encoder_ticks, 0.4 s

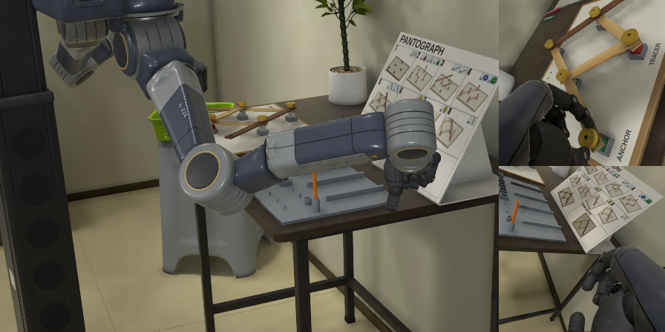R joints 87 59 -44 58 93 -109 -73, 359 -522 134, 6 30 -95, 70 67 26, 16, tips 18 25 107, 17 68 108, 6 43 74, -10 40 66, -22 39 60. L joints 80 62 -60 57 88 -89 -78, 438 522 68, 3 -1 -100, -68 73 -3, 5, tips 5 -33 124, 25 -63 126, 6 -45 69, -10 -42 62, -21 -41 56. Torso joints 503. Base. Camera -366 -1539 629, 40 86 -33, 90 -44 -6
3034,2723,1550,2708,3108,805,1213,16,18,25,107,17,68,108,6,43,74,-10,40,66,-22,39,60,2958,2756,1367,2697,3052,1038,1155,5,5,-33,124,25,-63,126,6,-45,69,-10,-42,62,-21,-41,56,503,0,0,2048

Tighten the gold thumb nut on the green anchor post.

3034,2723,1550,2708,3108,805,1214,16,18,25,107,17,68,108,6,43,74,-10,40,65,-21,39,60,2957,2756,1367,2695,3052,1038,1154,2,-2,-35,123,31,-61,125,6,-45,69,-10,-42,62,-21,-41,56,503,0,0,2048
